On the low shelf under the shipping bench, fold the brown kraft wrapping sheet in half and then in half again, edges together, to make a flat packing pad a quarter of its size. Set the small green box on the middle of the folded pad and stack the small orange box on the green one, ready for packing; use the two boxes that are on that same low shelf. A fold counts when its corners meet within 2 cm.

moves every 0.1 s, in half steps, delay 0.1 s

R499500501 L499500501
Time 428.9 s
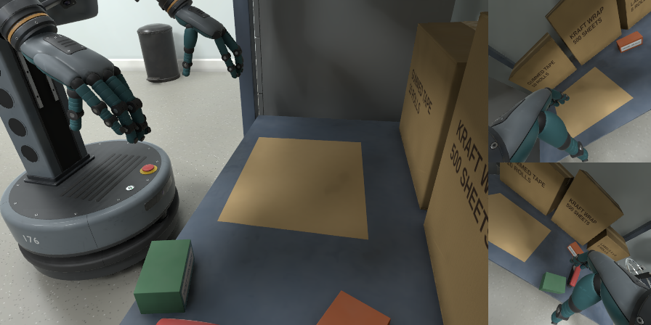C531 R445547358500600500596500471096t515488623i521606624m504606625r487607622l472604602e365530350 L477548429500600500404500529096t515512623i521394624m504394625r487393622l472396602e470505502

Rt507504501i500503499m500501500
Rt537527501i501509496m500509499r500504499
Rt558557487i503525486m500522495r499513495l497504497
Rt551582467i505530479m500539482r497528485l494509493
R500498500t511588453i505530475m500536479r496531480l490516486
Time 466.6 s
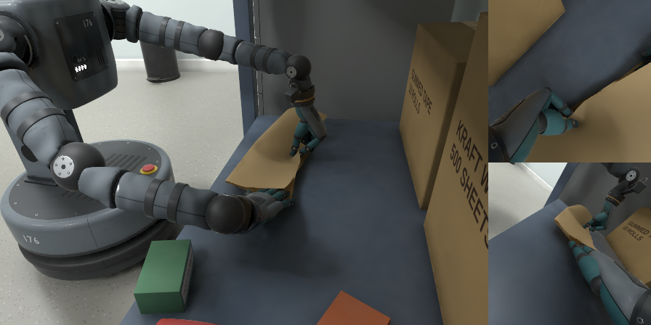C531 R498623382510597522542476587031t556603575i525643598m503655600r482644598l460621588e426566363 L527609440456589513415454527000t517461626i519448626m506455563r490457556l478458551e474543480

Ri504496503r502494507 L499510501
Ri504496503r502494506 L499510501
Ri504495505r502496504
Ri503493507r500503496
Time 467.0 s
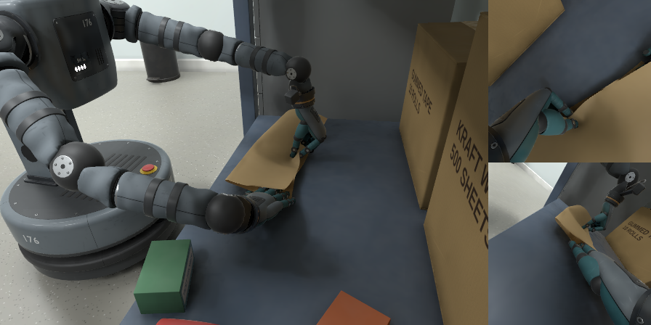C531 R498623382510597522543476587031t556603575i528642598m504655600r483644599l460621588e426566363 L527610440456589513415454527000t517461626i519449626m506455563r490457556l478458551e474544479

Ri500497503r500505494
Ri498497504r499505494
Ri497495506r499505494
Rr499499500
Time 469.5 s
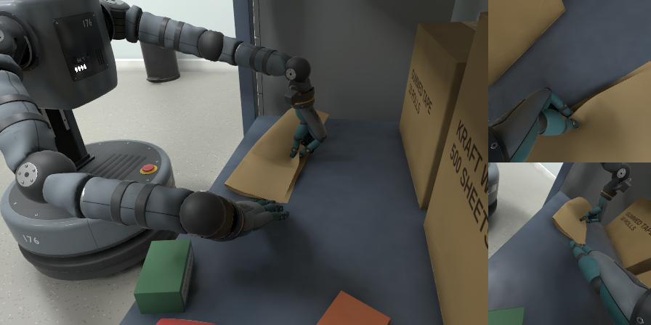C531 R491616364505599511548487587029t556603575i526641599m505654602r482643600l460622587e419564353 L527610440457589513415455527000t517462626i519449626m506455563r490457556l478458551e474544479

hold
hold
hold
hold
R497478511506502500500 L499504501
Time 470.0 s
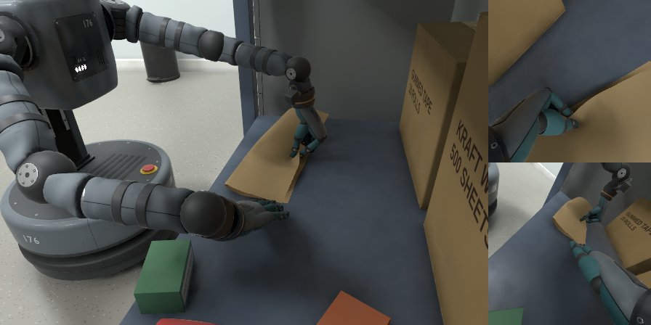C531 R492616364505599511548487587029t556603575i526641599m505654602r482643600l460622587e419564353 L527610440457589513415455527000t517461626i519449626m506455563r490457556l478458551e474544480

R495458524511504497500 L497506500
R495452530513504496500 L496508501
R496458534513504499500 L496510501
R497474561515506505500
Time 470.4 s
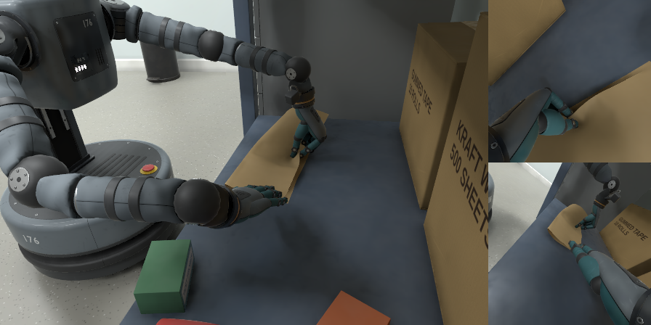C531 R491608370507598519550480585029t556603575i526641599m505654602r482643600l460622587e415565352 L527610439457589513415455527000t517461626i519449626m506455563r490457556l478458551e474544479

R497492589518508507500
R498500602520506509500
R498500602520506509500
R498502602520508509500
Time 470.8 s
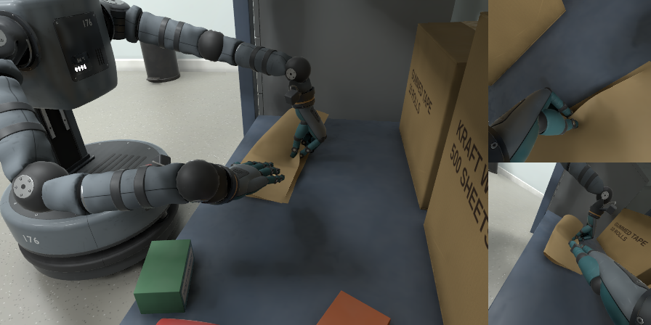C531 R490606389503595532555472579029t556603575i526641599m505654602r482643600l460622587e414572358 L527610439457589513415455527000t517461626i519449626m506455563r490457556l478458551e474544479

R498502602521508510500
R501504602521506510500
R504508599520506509500
R507510591518504507500
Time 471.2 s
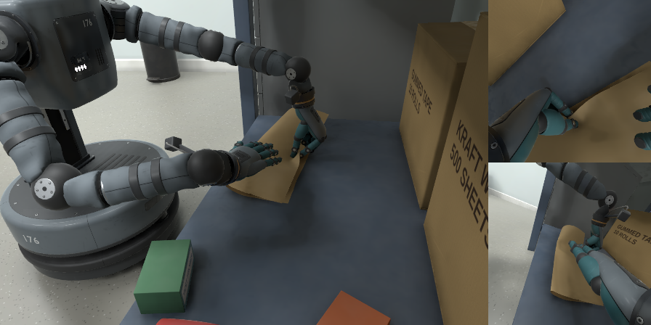C531 R490606410498590544561466572029t556603575i526641599m505654602r482643600l460622587e414576365 L527610439457589513415455527000t517461626i519449626m506455563r490457556l478458551e474544479

R505510581517504509500
R506510569514504506500
R506508555513502504500
R502504531
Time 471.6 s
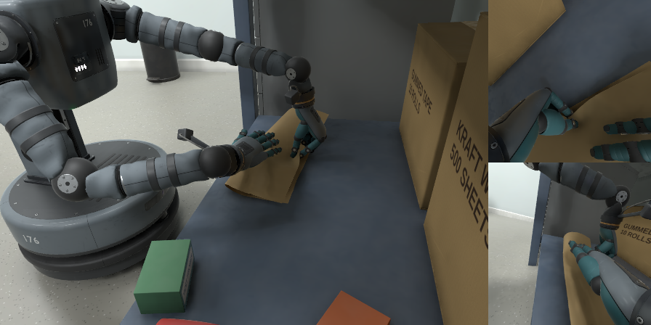C531 R491608428494583555566461565029t556603575i526641599m505654602r482643600l460622587e416579375 L527610439457589513415455527000t517461626i519449626m506455563r490457556l478458551e474544479

hold
hold
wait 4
R499500499
hold
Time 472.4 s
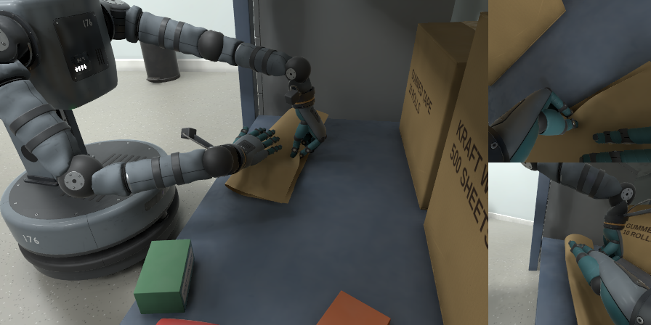C531 R491609432494582558566460564029t556603575i526641599m505654602r482643600l460622587e417579377 L527610439457589513415455527000t517461626i519449626m506455563r490457556l478458551e474544479

R500500500
hold
R500502500 L496510501503500500500
R504520501501502499500
R507538504504506499500 L496510501503500500500
R506546506504504499500
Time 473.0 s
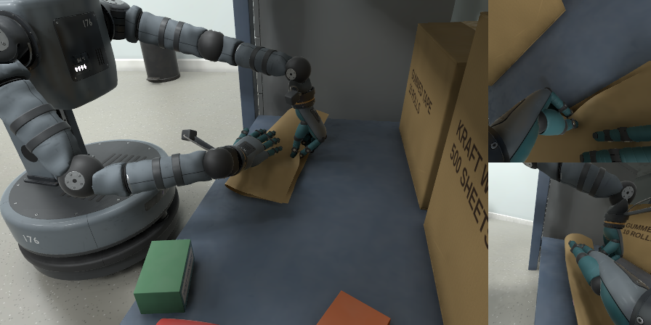C531 R492612432495581558567459563029t556603575i526641599m505654602r482643600l460622587e417580379 L527610439457589513415455526000t517461626i519449626m506455563r490457556l478458551e474544479

R503546503503502497500
R503536500
R500528500
R501518499497500494500
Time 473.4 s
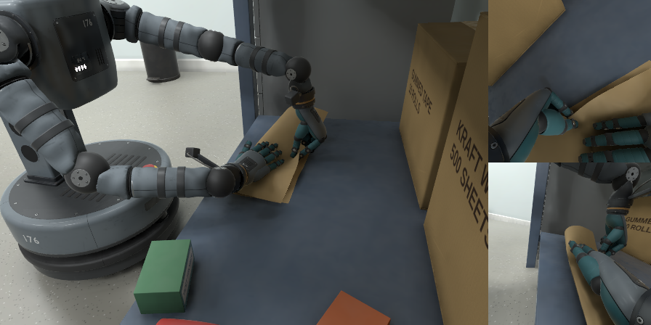C531 R493621433496580560567457561029t556603575i526641599m505654602r482643600l460622587e418580382 L527610439457589514415455526000t517461626i519449626m506455563r490457556l478458551e474544478

R501514499492500489500
R501514499486502486500
R503516497485500481500
R504518496483500480500
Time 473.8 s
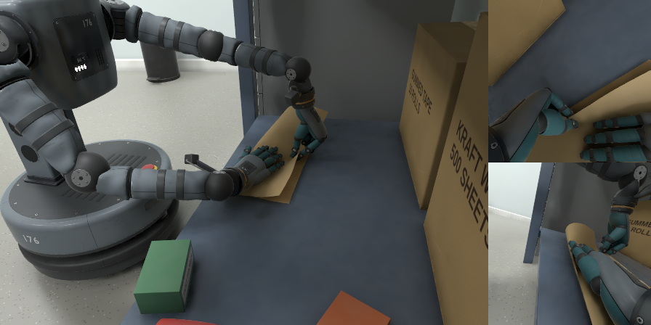C531 R494624433503583556564455563029t556603575i526641599m505654602r482643600l461623586e416581383 L527610439457589514415455526000t517461626i519449626m506455563r490457556l478458551e474544478

R506518494483500480500
R506518494485500481500
R506518494485500481500
R506518494486500483500
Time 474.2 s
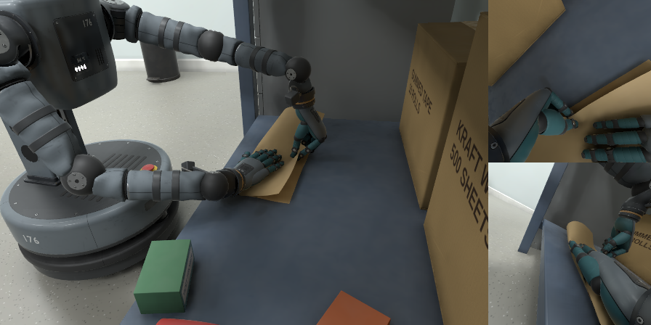C531 R496627431517587546556453568030t556603575i526642599m505654602r483643599l461623586e414582383 L527610439457589514415455526000t517461626i519449626m506455563r490457556l478458551e474544478

R504518493486500486500
R501514496490500493500
hold
hold
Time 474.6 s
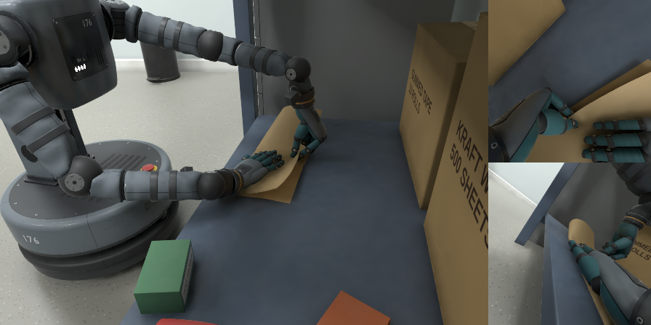C531 R497628430527588539551452572030t557603574i527642598m505654602r483643599l460622586e412583383 L527610439457589514415455526000t517461626i519449626m506455563r490457556l478458551e474544478

hold
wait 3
R497512497 L499502501501500499500t500483495i500512495
L501494501499502496500t499495497i498502498m500501504r500502503l501501503
L508486500497502491500t499509499i497488500m500500507r500503508l501503505
